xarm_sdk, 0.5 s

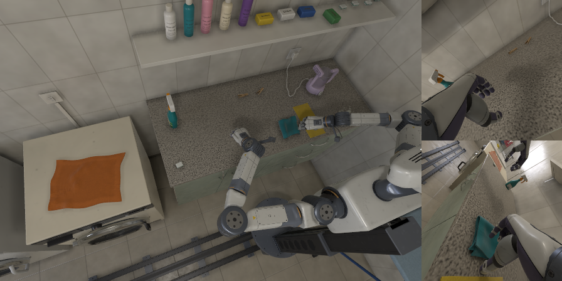R 489 -108 80, 32 -1 -95, 26 96 7, 47, tips 9 -8 124, 15 65 125, 7 43 71, -10 41 63, -21 40 57. L 500 313 162, 8 -11 -99, -100 0 -9, 47, tips 15 -15 125, 21 -78 125, 4 -78 125, -13 -78 122, -28 -80 109. Base. Camera 123 729 1196, 37 -23 -90, -34 -94 10
right.set_servo_cartesian([488.7, -108.0, 79.9, 175.6, 18.3, 163.8])
right.set_gripper_position(420)
right.move_thumb(9.0, -8.0, 123.6)
right.move_index(15.4, 65.4, 125.1)
right.move_middle(6.5, 43.5, 70.8)
right.move_ring(-10.0, 40.9, 63.2)
right.move_little(-21.1, 39.5, 57.4)
left.set_servo_cartesian([500.3, 313.1, 161.5, -175.1, -6.2, -90.6])
left.set_gripper_position(420)
left.move_thumb(15.2, -15.4, 124.7)
left.move_index(20.8, -78.0, 125.2)
left.move_middle(4.3, -77.7, 125.1)
left.move_ring(-12.6, -78.0, 121.8)
left.move_little(-27.8, -80.1, 109.2)
base.move(0.0, 0.0, 0.0)

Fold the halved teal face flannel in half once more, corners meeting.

right.set_servo_cartesian([482.8, -109.8, 74.1, 163.3, 17.1, 148.1])
right.set_gripper_position(244)
right.move_thumb(15.5, 14.3, 124.7)
right.move_index(15.4, 66.4, 125.1)
right.move_middle(6.5, 43.5, 73.8)
right.move_ring(-10.0, 39.9, 66.2)
right.move_little(-21.1, 39.5, 59.4)
left.set_servo_cartesian([500.4, 313.0, 161.5, -175.1, -6.2, -90.6])
left.set_gripper_position(422)
left.move_thumb(15.2, -15.5, 124.7)
left.move_index(20.9, -77.8, 125.1)
left.move_middle(4.3, -77.9, 125.1)
left.move_ring(-12.6, -78.1, 121.8)
left.move_little(-28.0, -80.3, 109.4)
